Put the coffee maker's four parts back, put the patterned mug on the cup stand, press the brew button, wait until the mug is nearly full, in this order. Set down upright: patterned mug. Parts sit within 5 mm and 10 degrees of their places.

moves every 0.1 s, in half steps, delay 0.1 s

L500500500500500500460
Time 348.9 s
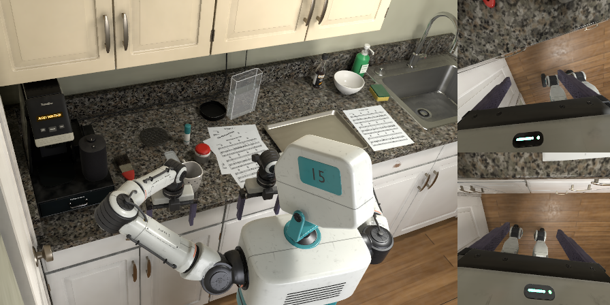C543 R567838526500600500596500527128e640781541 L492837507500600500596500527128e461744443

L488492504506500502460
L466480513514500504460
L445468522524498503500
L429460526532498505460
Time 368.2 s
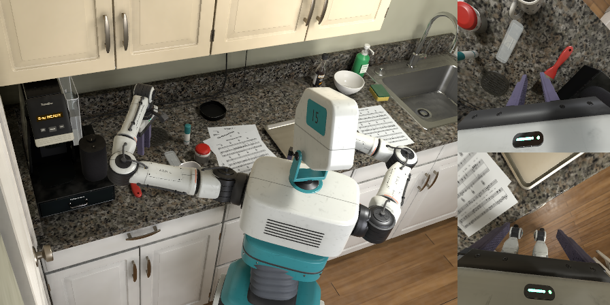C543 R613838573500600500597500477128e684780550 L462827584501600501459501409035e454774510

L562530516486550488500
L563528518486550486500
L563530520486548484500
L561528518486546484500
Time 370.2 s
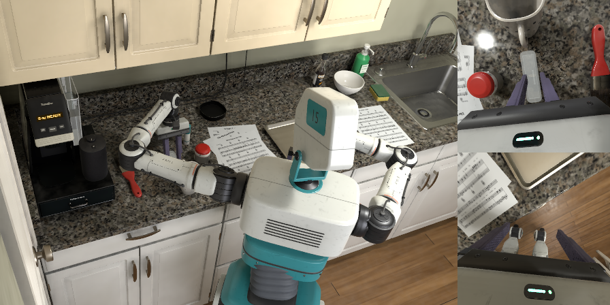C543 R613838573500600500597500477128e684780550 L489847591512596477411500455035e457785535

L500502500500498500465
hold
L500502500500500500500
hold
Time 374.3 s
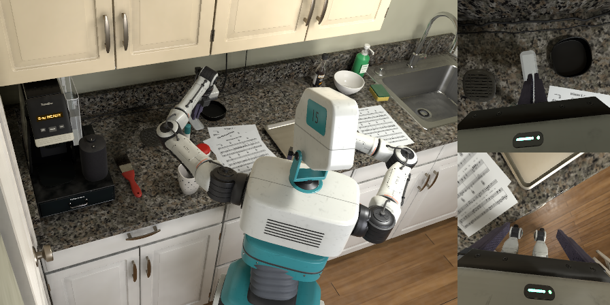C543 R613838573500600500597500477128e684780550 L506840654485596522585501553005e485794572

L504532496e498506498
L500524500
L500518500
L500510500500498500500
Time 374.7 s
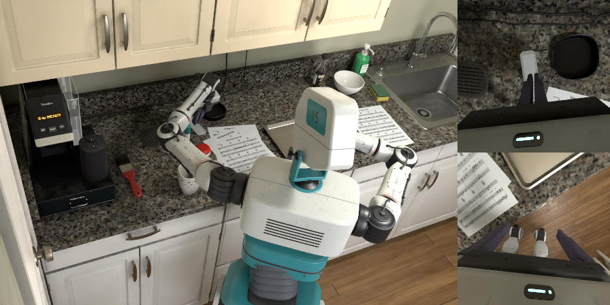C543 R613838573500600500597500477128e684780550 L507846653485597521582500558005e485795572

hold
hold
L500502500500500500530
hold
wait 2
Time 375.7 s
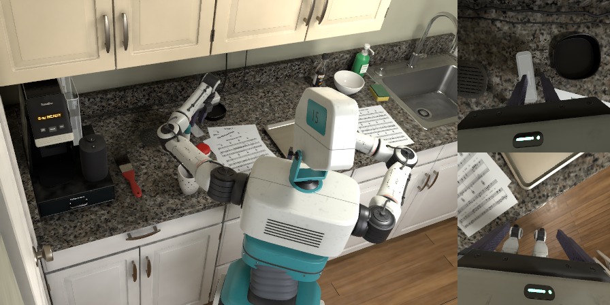C543 R613838573500600500597500477128e684780550 L507847653484597521581500559035e485796572

L500472504508500506500
L498474506522500515500
L494484508533500525500
L494490504537498529500
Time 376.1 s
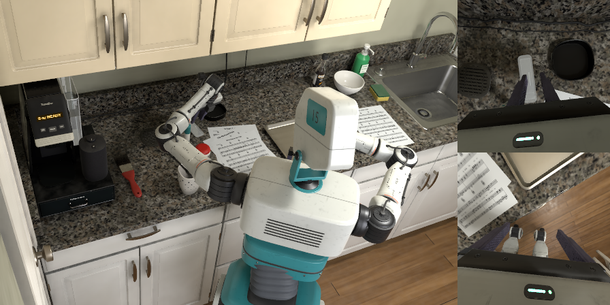C543 R613838573500600500597500477128e684780550 L507843654476592532581500559035e484795571

L496492498539498529500
L500492490541500529500
L504490484539502529500
L512496486535502525500
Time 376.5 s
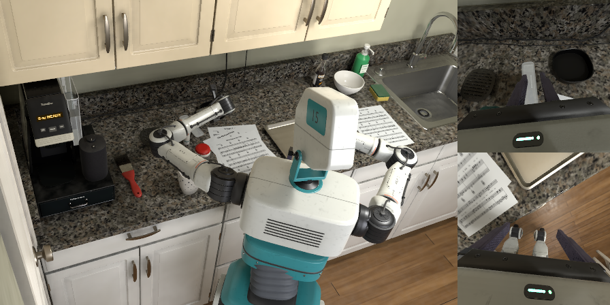C543 R613838573500600500597500477128e684780550 L506840652456568559581501559035e478799565

L516504492531502521500
L510514500518500511500
L500522504e506506504
L496524506500500502500e502500502
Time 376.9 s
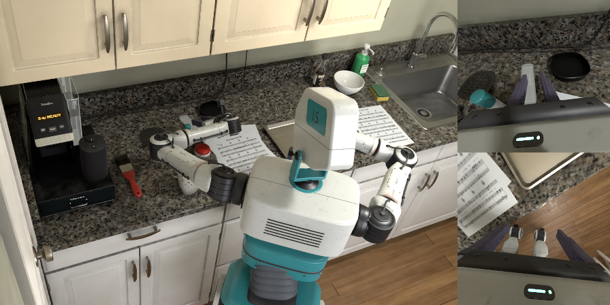C543 R613838573500600500597500476128e684780550 L508843651451554568581500559035e479802565

L498520506500500500465
L500512502
hold
L500502500
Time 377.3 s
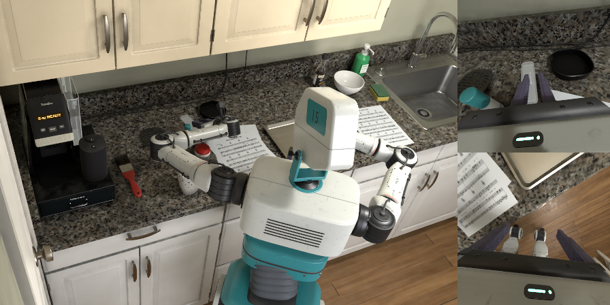C543 R613838573500600500597500477128e684780550 L508845652451554568581500559006e479803565

hold
hold
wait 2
L504484496
L506460490
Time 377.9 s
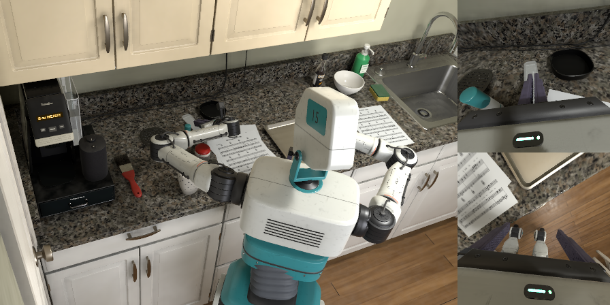C543 R613838573500600500597500477128e684780550 L508844652451554568581500559005e479802565

L506428486500502500500
L504408484500504502500
L502398482500506502500
L495394480500506500500
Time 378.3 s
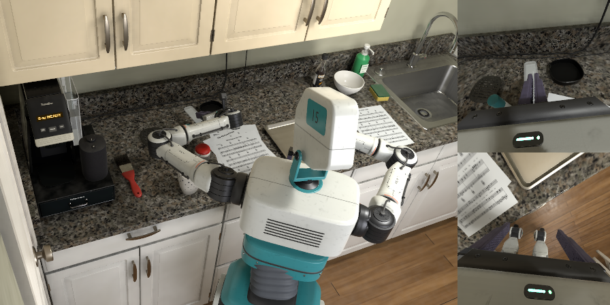C543 R613838573500600500597500477128e684780550 L509829649452554569582500557005e477799564

L477398473500510500500e467454473
L459406465502514502500
L441420456502512502500
L429434448502510500500
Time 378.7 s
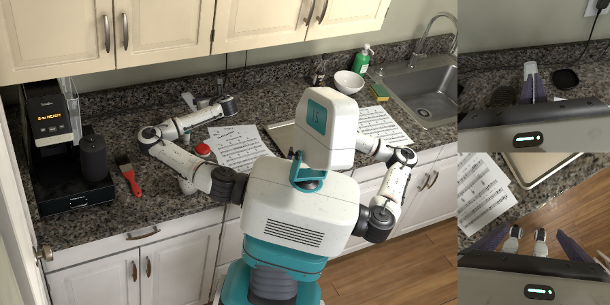C543 R613838573500600500597500477128e684780550 L501806641459553574587500549005e466788554

L422448440500506500500
L420456434500504500500
L418462434
L416466434
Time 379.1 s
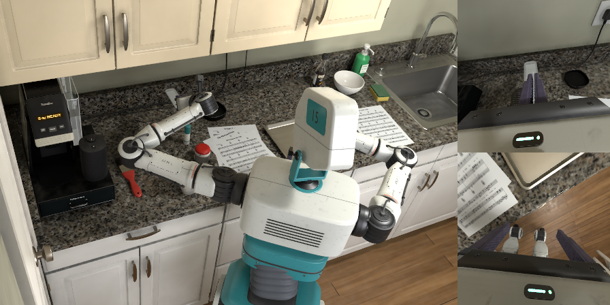C543 R613838573500600500597500477128e684780550 L486796629462553576589500545005e457783535

L416466434e483486378
L418462432502498502500e495494384
L424460430e503502390
L428460428500498500500
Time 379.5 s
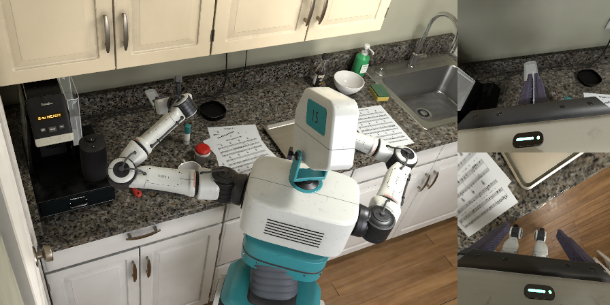C543 R613838573500600500597500477128e684781550 L468789614461552576589500546005e453779508

L430456426
L434452424498498500500
L438448422e518516435
L442446422e519518449
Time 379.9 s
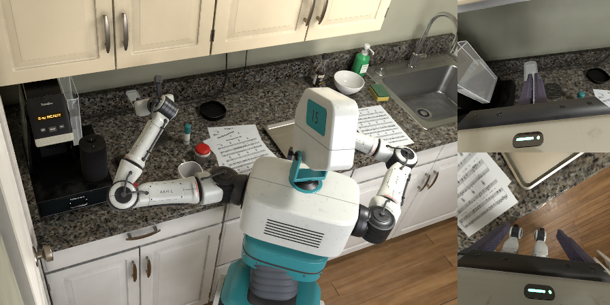C543 R613838573500600500597500477128e684781550 L452777595460553575589500546005e457782485

L442444424e515514460
L444444424498500500500e511508468
L446446421498502500500e511506474
L446448421498504500500
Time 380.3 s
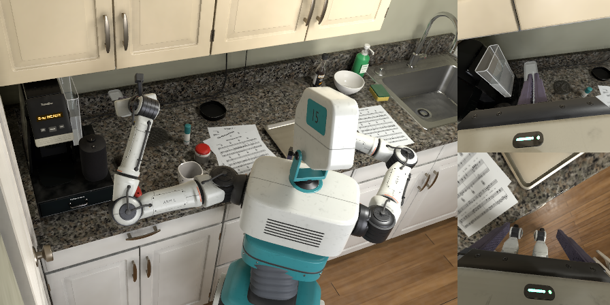C543 R613838573500600500597500477128e684781550 L440765578462553575589500545005e460785477

L444452420
L448458423500502500500
L458466437500504500500
L469476455
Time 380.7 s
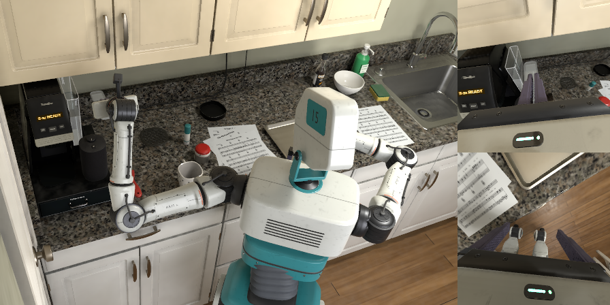C543 R613838573500600500597500477128e684780550 L429756562465554577591500542005e462784473

L481488477498500500500
hold
hold
hold
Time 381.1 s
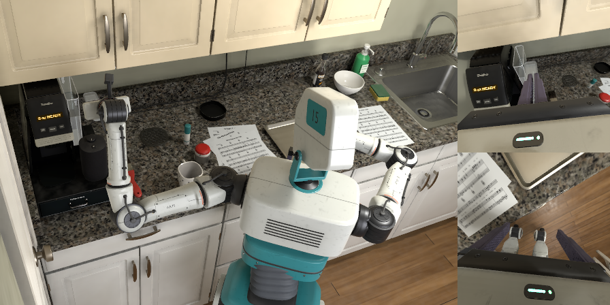C543 R613838573500600500597500476128e684780550 L427754559465555576591500542005e463783473

L484502512500500502500
L469504527
L453506541498500504500
L443504550498498506500
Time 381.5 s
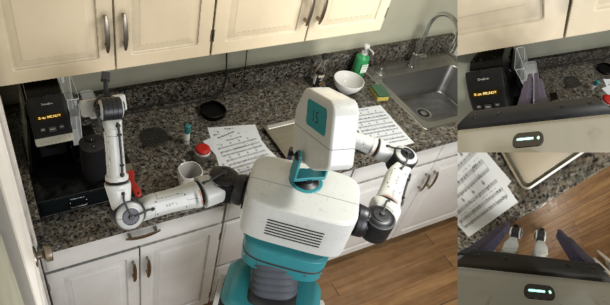C543 R613838573500600500597500477128e684780550 L421755564464554576591502542005e461782476

L441504550498498506500
L443504550498500506500
L449504545498500506500
L459506543498498506500
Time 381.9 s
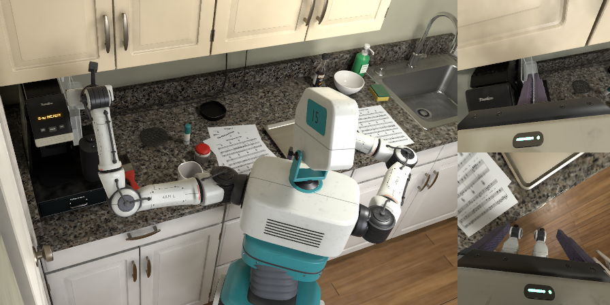C543 R613838573500600500597500477128e684780550 L409756575462555575591506541005e457778484

L465506541498498506500
L467506541498500506500
L473506537500500504500
L479504533
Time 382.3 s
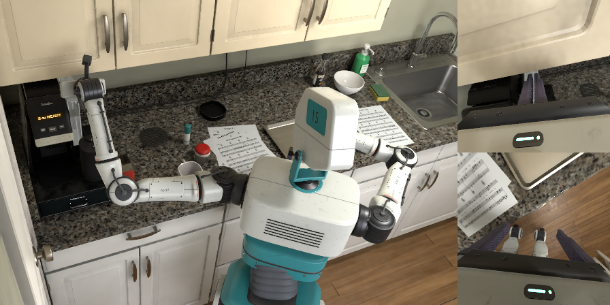C543 R613838573500600500597500477128e684780550 L402758583460554574590510542005e456777491

L485502528500500502500
L487502524
L492508516
L498510506
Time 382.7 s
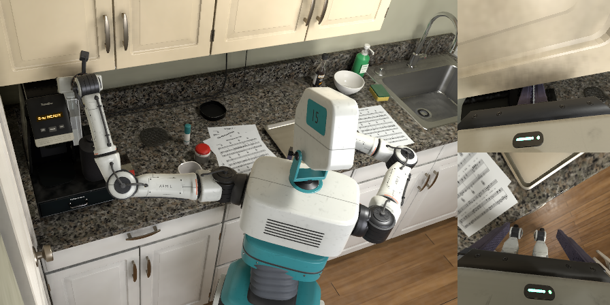C543 R613838573500600500597500476128e684780550 L399758588460554574590511541005e455776495

L504504502
L508500504
L504500502502500494500
L500502498504500490500
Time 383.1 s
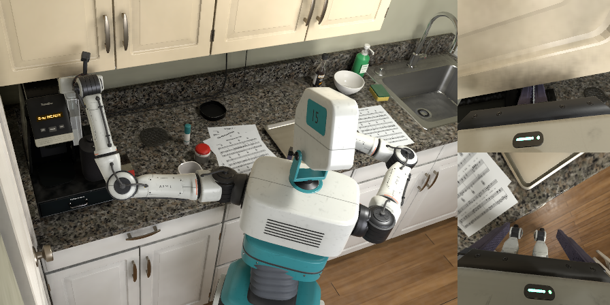C543 R613838573500600500597500477128e684780550 L400759589460554574590511542005e455776495

L498504498506500488500
L498504498506500490500
L496502500504500494500
L494502498502500496500
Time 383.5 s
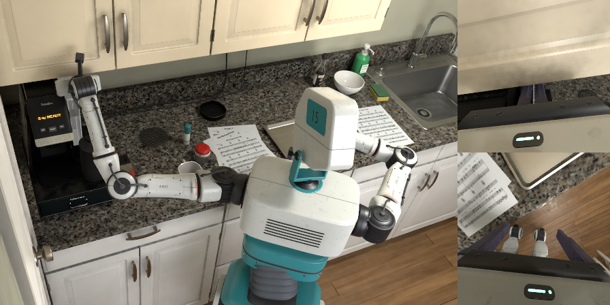C543 R613838573500600500597500477128e684780550 L399760589464554576591501542005e455777495

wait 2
L500500500
hold
L500500500500500500515
L500500500500500500512
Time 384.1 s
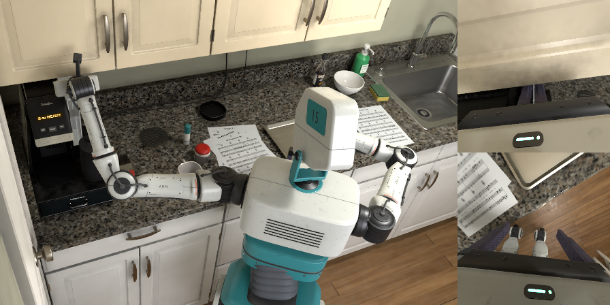C543 R613838573500600500597500477128e684780550 L399760589465554576591500542005e454777496

hold
hold
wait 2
L502500498
L510494484
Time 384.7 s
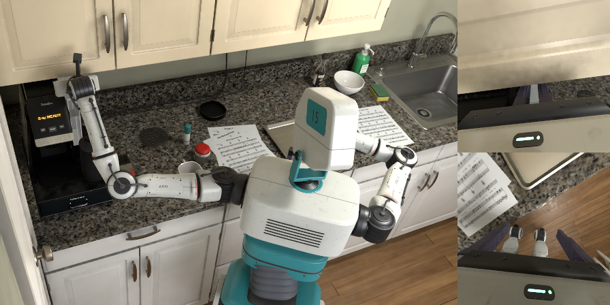C543 R613838573500600500597500477128e684780550 L399760589465554576591500542017e455777496

L519488465
L531482449
L538480439
L552488437494500498500
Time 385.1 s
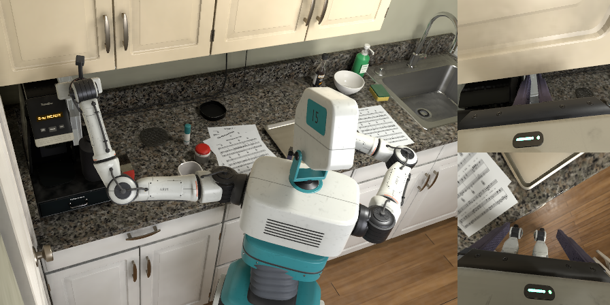C543 R613838573500600500597500477128e684780550 L403758582465554576591500542017e456778491

L565504448490500496500
L568534488490500494500
L565562528490500494540
L560578554490502494540
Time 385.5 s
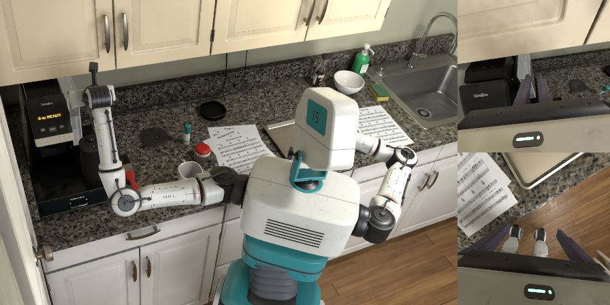C543 R613838573500600500597500477128e684780550 L415759572465558573590501543017e458780482

L556582560492502494540
L552582561494502496540
L552580559494502496540
L552582557494504496540
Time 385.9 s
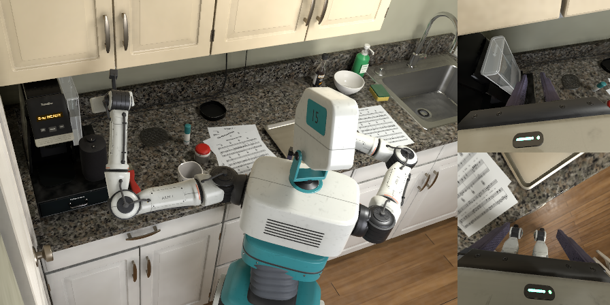C543 R613838573500600500597500477128e684780550 L429779586467564569591501542056e458784483

L552584557494504496540
L548582555494502496540
L546582555492502496540
L543584553492504496540
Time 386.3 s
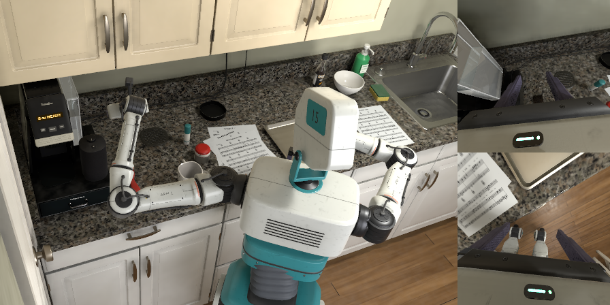C543 R613838573500600500597500477128e684780550 L438794597470568567591500541078e457783485

L541588551494504496531e489502538
L539590549494502498500
L541588549494502498500
L547586551494502498500
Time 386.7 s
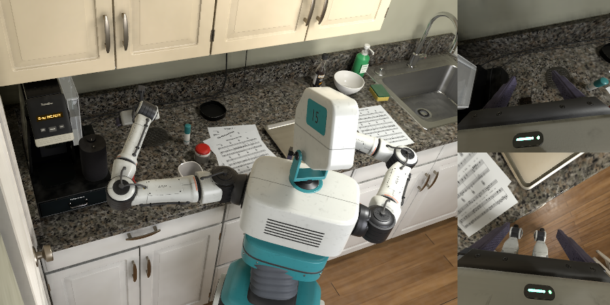C543 R613838573500600500597500477128e684780550 L447814609472572564592500539097e455783494

L551582553496502498500
L556576554
L557570552
L549554543500502500500
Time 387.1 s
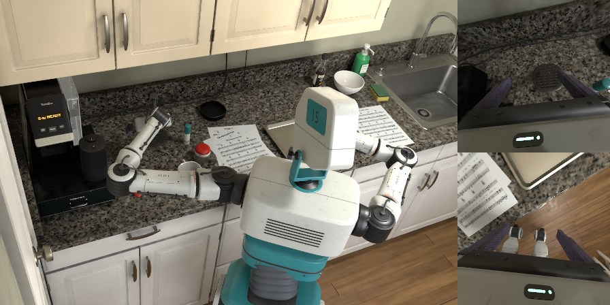C543 R613838573500600500597500477128e684780550 L458832620474574562592501538128e453781507

L533538529
L516520516
hold
hold
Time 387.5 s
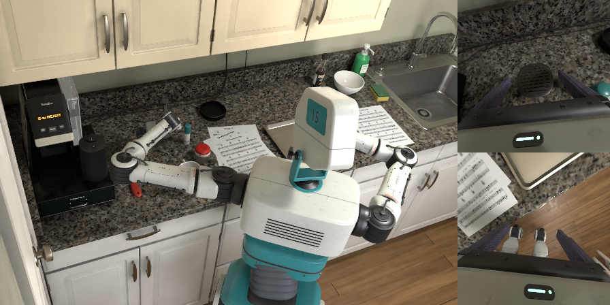C543 R613838573500600500597500477128e684780550 L466841627474574562593501538128e453782517

hold
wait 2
L498498500
hold
hold
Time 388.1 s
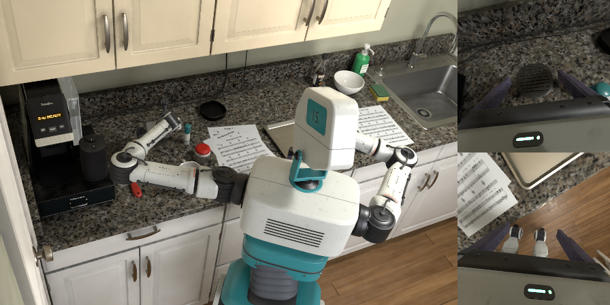C543 R613838573500600500597500477128e684780550 L466841627474574562593501537128e453782517

hold
L498512508
L494522514
L494524514500502500500
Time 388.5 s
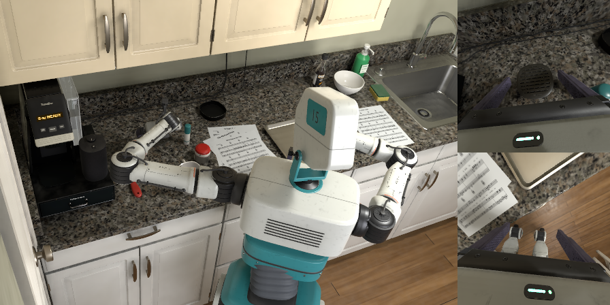C543 R613838573500600500597500477128e684780550 L465843629474574562593501538128e453782519

L498522510
L498520506
L498518504
L498510502
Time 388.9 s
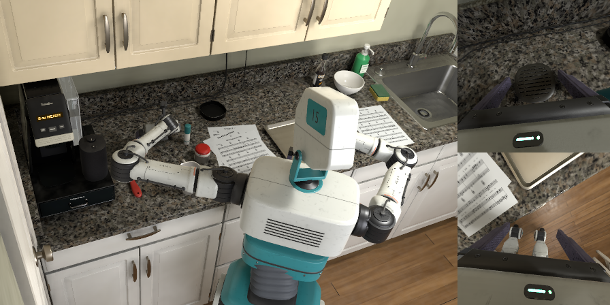C543 R613838573500600500597500477128e684780550 L465847631475574562593501537128e454782520

hold
L500500500
L500500500500500500462
hold
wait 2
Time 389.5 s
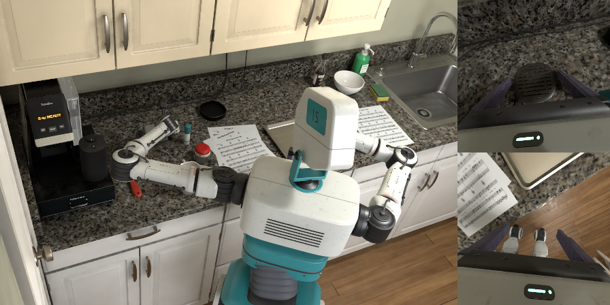C543 R613838573500600500597500477128e684780550 L465848631475574562593501537122e454782521

hold
hold
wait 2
L500478500
L500452502500498500500
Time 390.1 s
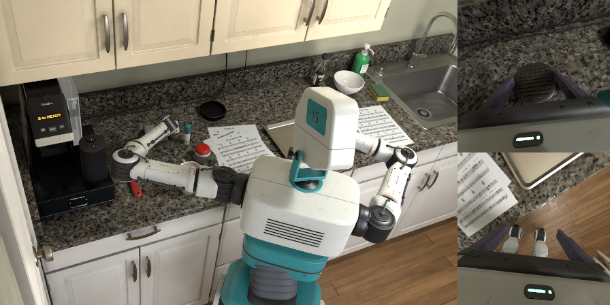C543 R613838573500600500597500477128e684780550 L465846631475574562593501537108e454782520

L502432508502494500500
L506426518502488500500
L523430541502482502500
L542440565502480502500
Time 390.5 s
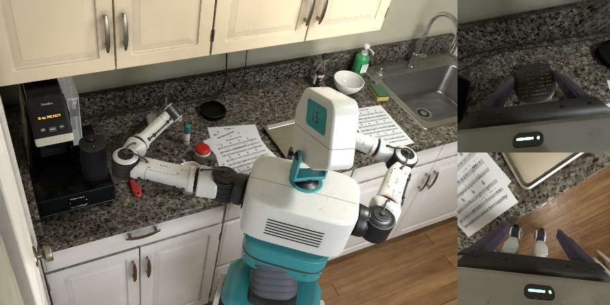C543 R613838573500600500597500477128e684780550 L466833634471574561590500543108e454782522

L560462578500482502500
L572480580500488500500
Re500500498 L578492578500492500500e555498605
L580492574500494500500
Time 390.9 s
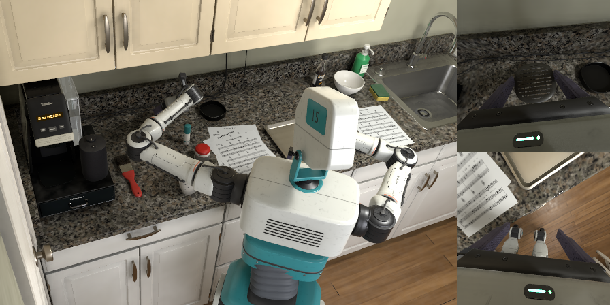C543 R613838573500600500597500477128e684780550 L480826650464574557585501553108e462784546

L586486566500496498500
L594486557500496498500
L597482549500496500500
L601480541
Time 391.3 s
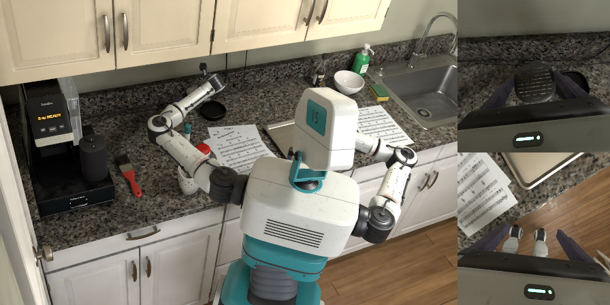C543 R613838573500600500597500477128e684780550 L499823664462575555583501556108e476783566

L601480539502498500500
L597484537502496500500e587484552
L577488532
L553492525
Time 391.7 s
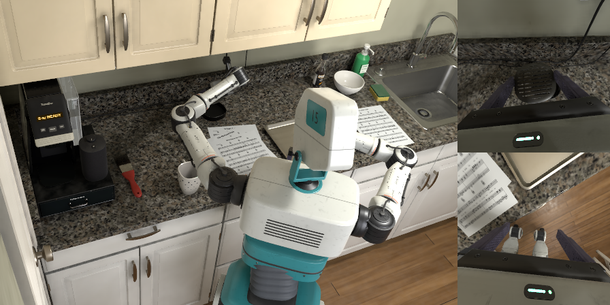C543 R613838573500600500597500477128e684780550 L522819673460574554581501559108e499780581

L526498513
L508500504502500500500
hold
hold
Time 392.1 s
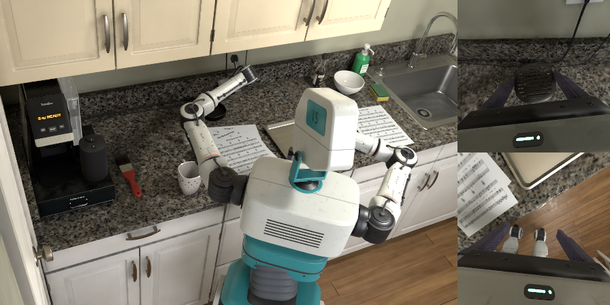C543 R613838573500600500597500477128e684780550 L525819675460574554581500559108e502780582

hold
L500522504
L498544510
L496558514
L494564514
